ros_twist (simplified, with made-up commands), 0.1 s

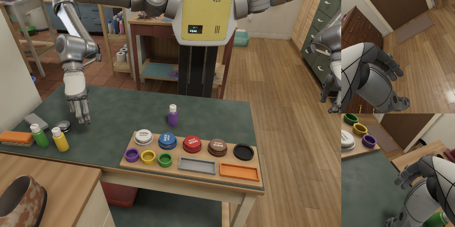R 588 -453 884, 3 0 -100, 97 23 3, 70, tips 12 8 134, 26 94 136, 7 94 135, -11 43 71. L 565 400 922, 0 0 -100, -100 -9 0, 42, tips 14 -21 135, 25 -80 135, 7 -80 135, -12 -81 131. Base. Camera 1193 -137 1376, -78 -2 -63, -2 100 0

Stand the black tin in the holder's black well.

right_twist: {linear: {x: -0.022, y: -0.170, z: -0.014}, angular: {x: 0.01, y: 0.00, z: 0.16}}
right_gripper: {position: 0.070}
right_thumb: {thumb_x: 0.000, thumb_y: 0.000, thumb_z: 0.000}
right_index: {index_x: 0.000, index_y: 0.000, index_z: 0.000}
right_middle: {middle_x: 0.000, middle_y: 0.000, middle_z: 0.000}
right_ring: {ring_x: 0.000, ring_y: 0.000, ring_z: 0.000}
left_twist: {linear: {x: 0.000, y: 0.000, z: 0.000}, angular: {x: 0.00, y: 0.00, z: 0.00}}
left_gripper: {position: 0.043}
left_thumb: {thumb_x: 0.000, thumb_y: 0.000, thumb_z: 0.000}
left_index: {index_x: 0.000, index_y: 0.000, index_z: 0.000}
left_middle: {middle_x: 0.000, middle_y: 0.000, middle_z: 0.000}
left_ring: {ring_x: 0.000, ring_y: 0.000, ring_z: 0.000}
cmd_vel: {linear: {x: 0.000, y: 0.000}, angular: {z: 0.00}}
